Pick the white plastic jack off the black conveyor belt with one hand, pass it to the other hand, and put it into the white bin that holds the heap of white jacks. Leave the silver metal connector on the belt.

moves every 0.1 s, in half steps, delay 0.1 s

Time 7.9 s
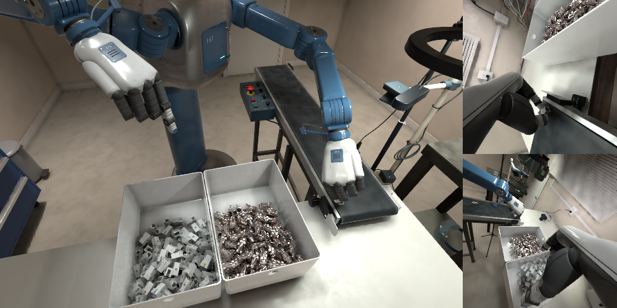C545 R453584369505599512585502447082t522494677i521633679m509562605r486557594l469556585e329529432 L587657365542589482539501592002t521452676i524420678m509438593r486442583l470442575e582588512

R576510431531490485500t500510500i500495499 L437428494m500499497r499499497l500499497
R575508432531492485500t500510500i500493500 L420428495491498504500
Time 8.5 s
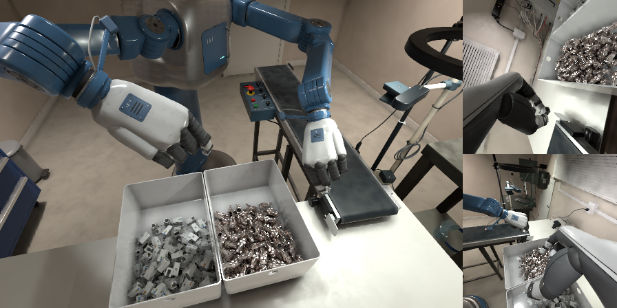C545 R476587349516588546590506458054t522514677i521618678m509562605r486557594l469556585e350551395 L565638362538586467535520592003t521452676i524420678m509436589r486440580l469441572e586585516

R568512437527494486500t500509500i500489500 L420452498466496512500
R565512439528494488500t500509500i500495500 L423452498468494510500e488564504
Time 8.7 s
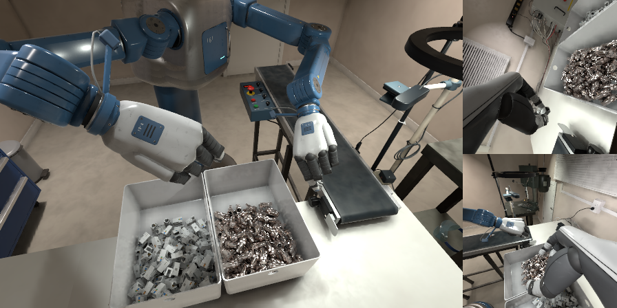C545 R484588343518582554592506461045t522520677i521611678m509562605r486557594l469556585e360561387 L557633361535584458532532589003t521452676i524420678m509436589r485439579l469441572e586591517

R562512442526494489500t500508500i500495500 L427454500468496510500e483568500
R564512445525492487500t500503500i500496500 L430452501470496509500e476572497
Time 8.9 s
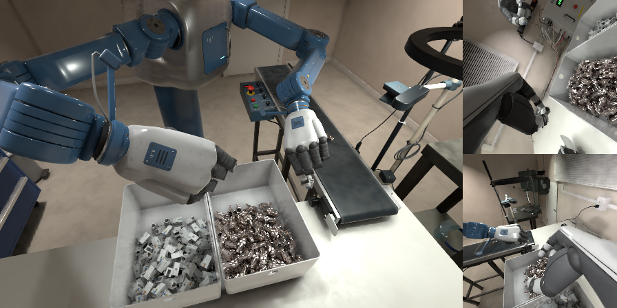C545 R490589337520575563593506463038t522525677i522609678m509562605r486557594l469556585e370571380 L549628360533580449529542586003t521452676i524420678m509436589r485439579l469441572e585597518

R569514449525492487500t500499500i500499500 L431450503468496510500e472572495
R576518451528492488500t500508499i500490499m500500498r500501498l501500498 L428446502466494512500e473550490
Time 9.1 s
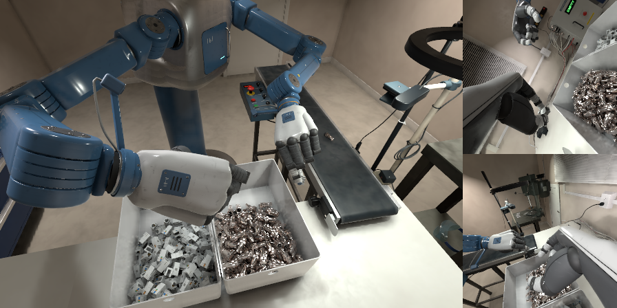C545 R497590331522568570594504467037t522526677i522606678m509562605r486557594l469556585e382581374 L542623359530576442526552581003t521452676i524420678m509436589r485439579l469441572e583604518

R581526472531492488500t500504499i500496499m500501500r500500499l501500499 L425442502464494511500e478524486
R581536504530490486500t500512498i501488498m500500497r500501497l501500497e619570481 L422440501464494511500e479506478
